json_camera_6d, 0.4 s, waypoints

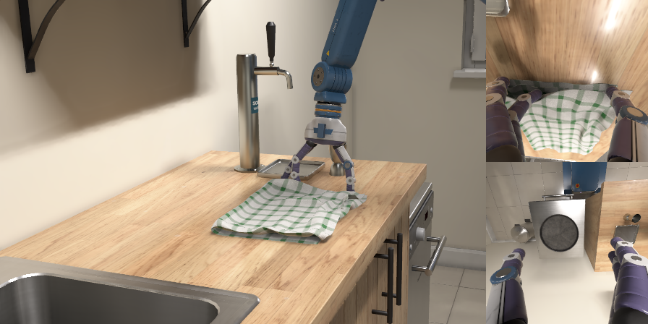R 375 -466 1904, 4 97 23, -40 23 -89, 126, tips 0 -75 146, 12 74 147, -12 74 147. L 173 47 1517, -10 99 5, 91 12 -39, 121, tips 0 70 146, 12 -89 139, -12 -47 147. Camera 1340, -4 -97 -23
{"right": {"position": [0.375, -0.466, 1.904], "rotation": [0.914, 0.060, -0.402, -0.405, 0.228, -0.885], "gripper": 0.126, "thumb": [0.000, -0.075, 0.146], "index": [0.012, 0.074, 0.147], "middle": [-0.012, 0.074, 0.147]}, "left": {"position": [0.173, 0.047, 1.517], "rotation": [0.392, -0.009, 0.920, 0.914, 0.115, -0.388], "gripper": 0.121, "thumb": [0.000, 0.070, 0.146], "index": [0.012, -0.089, 0.139], "middle": [-0.012, -0.047, 0.147]}}

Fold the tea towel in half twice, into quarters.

{"right": {"position": [0.375, -0.466, 1.904], "rotation": [0.913, 0.060, -0.402, -0.405, 0.228, -0.885], "gripper": 0.126, "thumb": [0.000, -0.075, 0.146], "index": [0.012, 0.074, 0.147], "middle": [-0.012, 0.074, 0.147]}, "left": {"position": [0.173, 0.053, 1.519], "rotation": [0.397, -0.008, 0.918, 0.914, 0.094, -0.395], "gripper": 0.122, "thumb": [0.000, 0.071, 0.145], "index": [0.012, -0.089, 0.138], "middle": [-0.012, -0.048, 0.147]}}
